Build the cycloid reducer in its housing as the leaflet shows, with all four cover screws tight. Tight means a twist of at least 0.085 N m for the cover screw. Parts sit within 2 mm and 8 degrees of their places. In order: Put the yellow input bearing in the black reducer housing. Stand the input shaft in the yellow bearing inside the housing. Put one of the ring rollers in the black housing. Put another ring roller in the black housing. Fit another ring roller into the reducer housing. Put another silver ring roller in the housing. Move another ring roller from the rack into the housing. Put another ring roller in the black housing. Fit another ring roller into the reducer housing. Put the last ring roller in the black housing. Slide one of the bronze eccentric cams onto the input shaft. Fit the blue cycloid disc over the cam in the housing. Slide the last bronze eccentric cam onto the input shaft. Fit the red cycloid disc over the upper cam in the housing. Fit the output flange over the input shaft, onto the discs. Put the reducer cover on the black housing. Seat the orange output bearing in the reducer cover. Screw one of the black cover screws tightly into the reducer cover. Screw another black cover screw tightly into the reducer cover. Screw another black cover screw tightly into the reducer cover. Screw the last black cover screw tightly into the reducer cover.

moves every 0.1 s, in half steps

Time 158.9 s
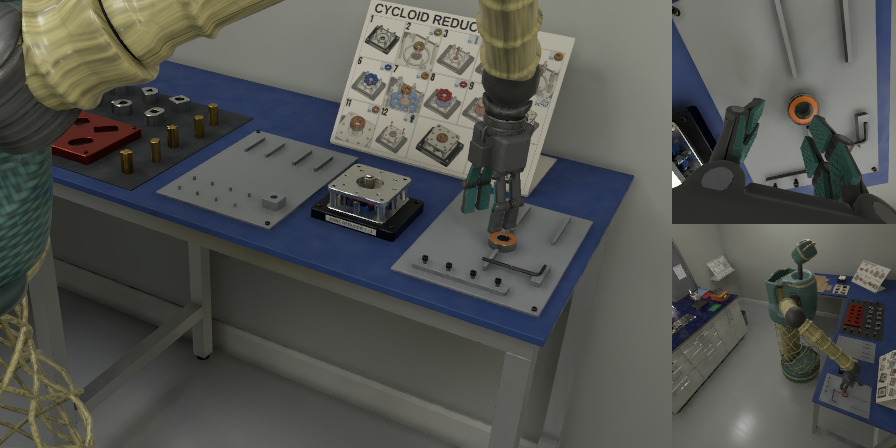C530 R569667551499600500548500412059e532530469

R534532488500466498500
R516520496500482498500
hold
hold
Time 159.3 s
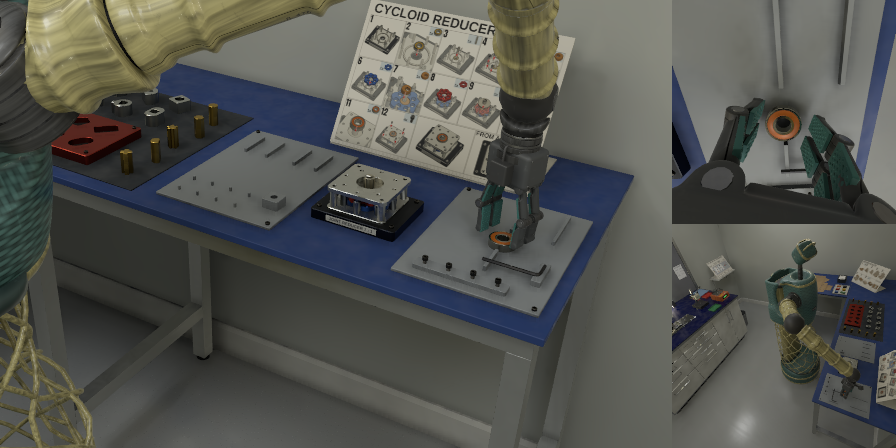C530 R576673549500600499566500425059e535536468

hold
hold
hold
R496498501500498500500
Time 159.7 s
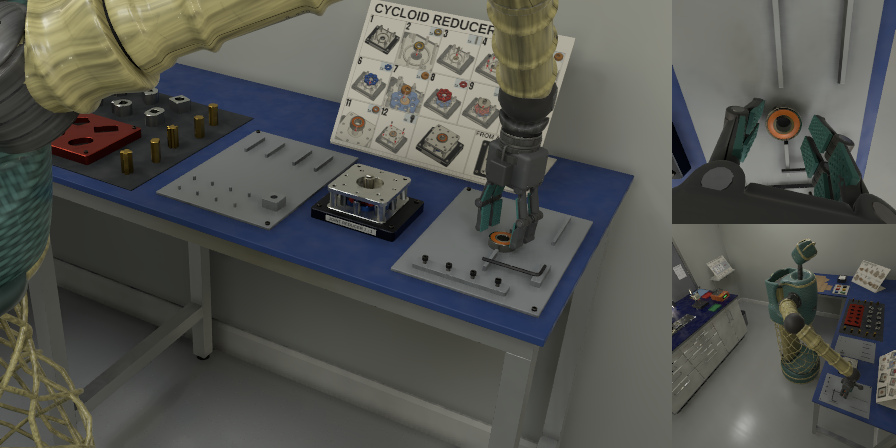C530 R576673549500600500566500425059e535536468

hold
R499498502
hold
hold
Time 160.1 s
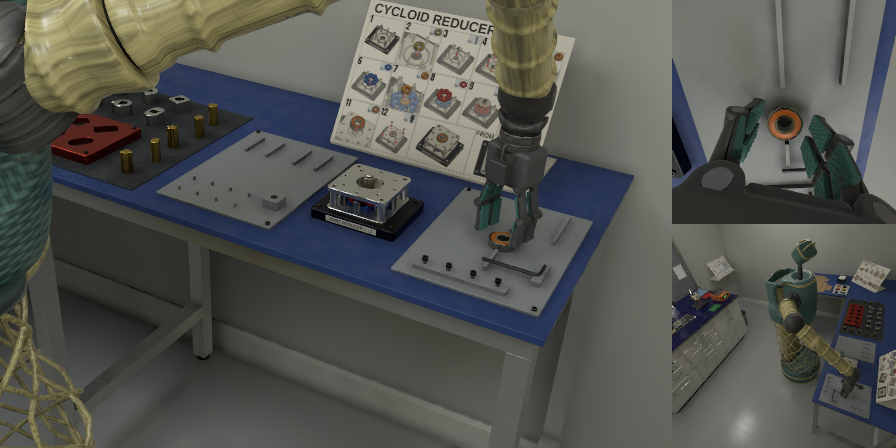C530 R575673549500600500566500425059e535536468

hold
R498504499
R500508498500502500500
R500510500
